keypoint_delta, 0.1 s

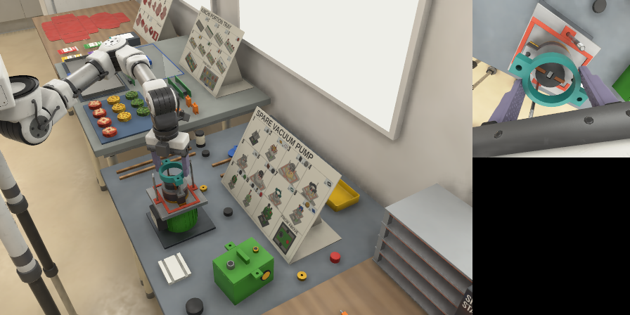R -208 739 936, 0 100 0, 96 1 -29, 76. Base. Camera 953, -2 60 80, 100 3 0

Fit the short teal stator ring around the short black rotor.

R501503500509499498490499504 B500500500
